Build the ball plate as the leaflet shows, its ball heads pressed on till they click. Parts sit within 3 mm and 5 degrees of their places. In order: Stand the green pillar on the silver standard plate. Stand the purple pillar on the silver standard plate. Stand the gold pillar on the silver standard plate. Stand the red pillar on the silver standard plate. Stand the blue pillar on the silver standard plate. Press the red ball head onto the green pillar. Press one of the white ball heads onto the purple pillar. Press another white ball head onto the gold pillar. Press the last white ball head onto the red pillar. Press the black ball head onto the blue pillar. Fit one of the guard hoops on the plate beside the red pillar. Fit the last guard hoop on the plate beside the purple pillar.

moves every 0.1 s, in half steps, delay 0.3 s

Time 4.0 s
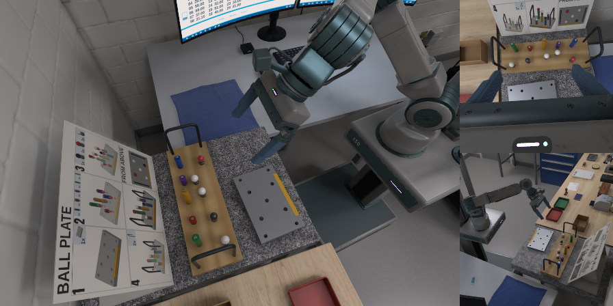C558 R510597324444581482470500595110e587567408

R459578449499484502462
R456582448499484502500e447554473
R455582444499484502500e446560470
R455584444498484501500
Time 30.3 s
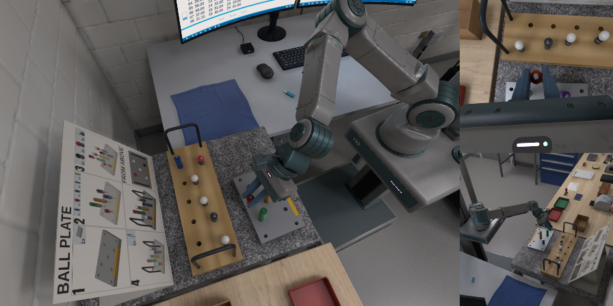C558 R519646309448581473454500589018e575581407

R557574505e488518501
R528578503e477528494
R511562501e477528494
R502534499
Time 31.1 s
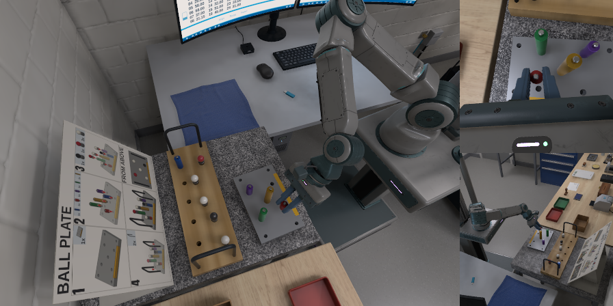C558 R538663310449581471450500586018e574584410

R510512507
R520524513
R520526511
R514522506
R507518504
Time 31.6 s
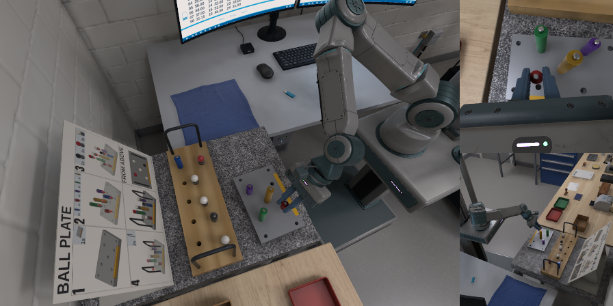C558 R540665312449581470450500586018e574585410

R502514501
R500514500
R500518500
R500520500
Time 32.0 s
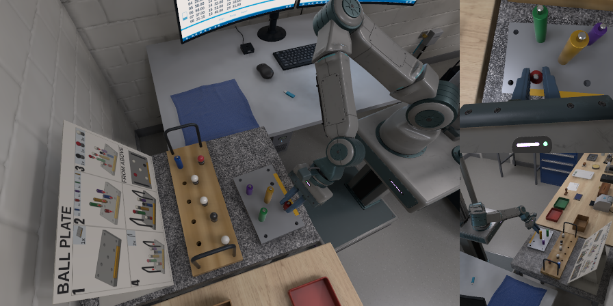C558 R542669313449581471450500586018e573587410

R500518500
R500512500
hold
hold
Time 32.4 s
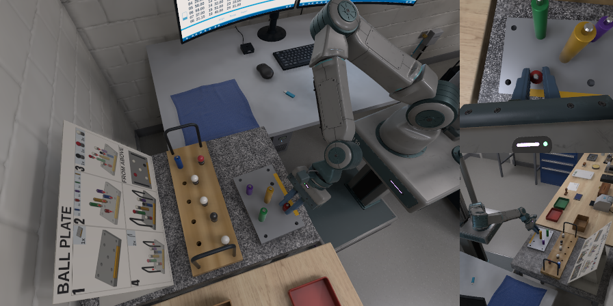C558 R542673313449581471450500586018e571589410

R500504500499500498514
Re497508505
hold
hold
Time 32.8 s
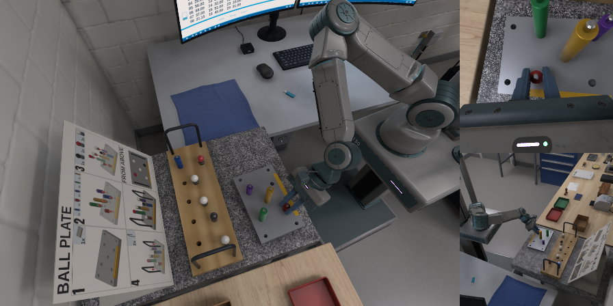C558 R542673313449581470450500586018e571589410

R500484500
R500460500
R501432502e531454508
R499412502e541446513
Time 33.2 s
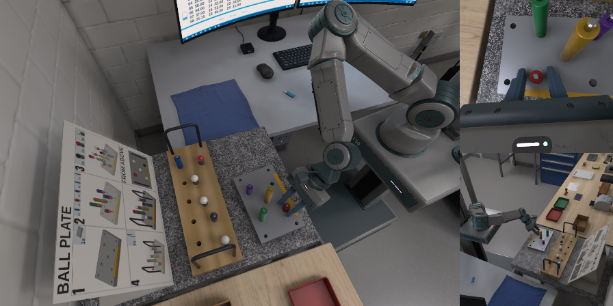C558 R542673313450581470450501586032e571590410

R485406506502500499504e542450517
R466412514e537464521
R444436524500506500500e524482520
R422468534500518500500e509496510
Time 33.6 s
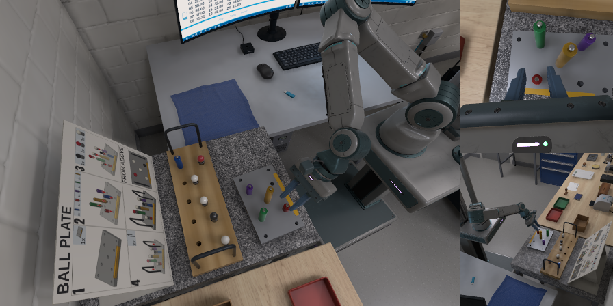C558 R541656313450581471450500587036e579579413

R409492540500526500500e494508502
R406506541500524500500e487516499
R404510544501522502500e483522499
R404512544501520502500
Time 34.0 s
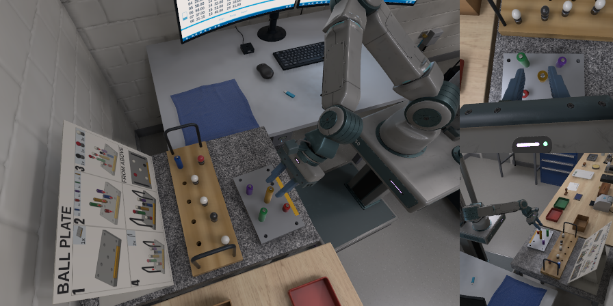C558 R526647320447582476460500591036e582578415

R404512544500520500500
R404512544500522500500
R406512543501522502500e476528488
R406512543501520502500e473534487
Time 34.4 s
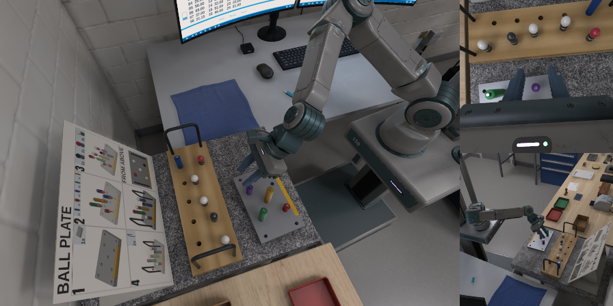C558 R506650329444582485474500597036e578583414

R404512544501520502500e472534483
R406510543499520502500e471534477
R408512541500520500500
R408512543500520500500
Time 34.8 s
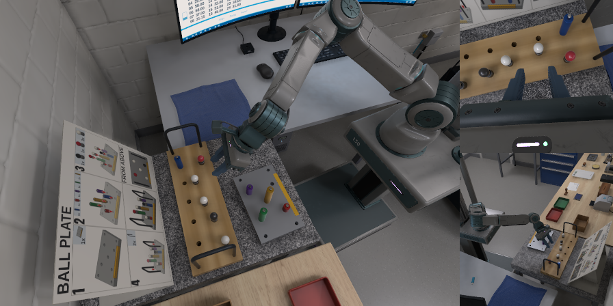C558 R485652339442581494489500599036e572589411

R419510535501518502500
R437508528501514502500
R461502517501510502500
R482502509
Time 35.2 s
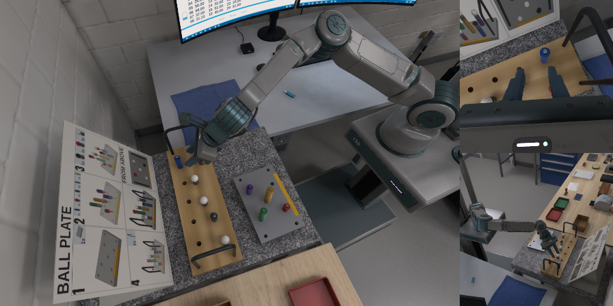C558 R466655348442582502503500600036e566597405

R496498501
hold
hold
hold
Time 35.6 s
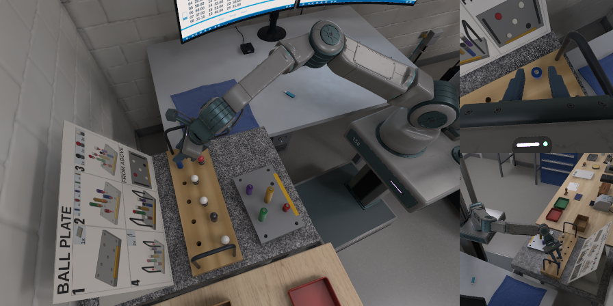C558 R461656351442581505508500600036e564599402

R496516499
R492534500
R490546501
R490546503
R492540502
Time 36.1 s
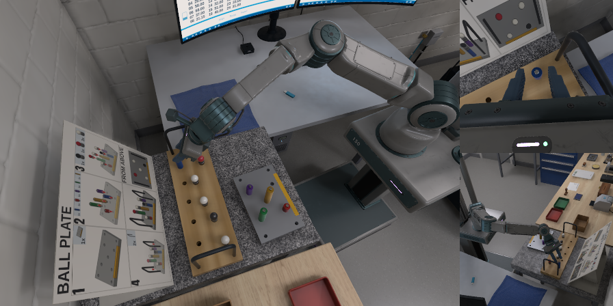C558 R461658350442581505507500600036e563600401

R492530500e491526498
R496518499
hold
hold
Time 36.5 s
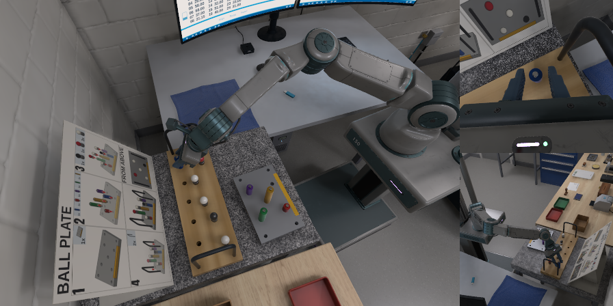C558 R459667351442581505508500600036e562606401

R502500499500500500464
R500500500
hold
hold
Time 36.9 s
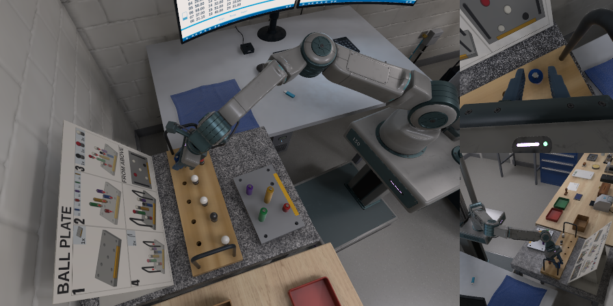C558 R458668351442581505507500600036e561606401

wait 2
R500488500
R500476500
R500462500
R506458498
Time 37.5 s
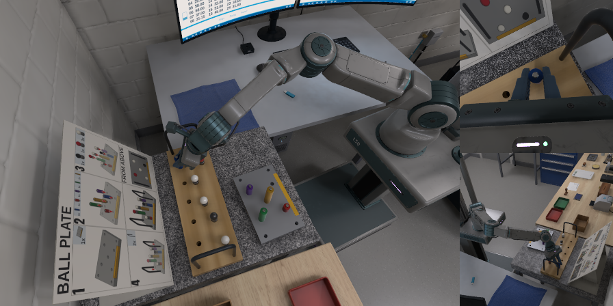C558 R458668351442581505507500600019e561606401

R537470492500494500500
R572488484500488500500
R594494480500484500500
R603496475500482500500e536462552
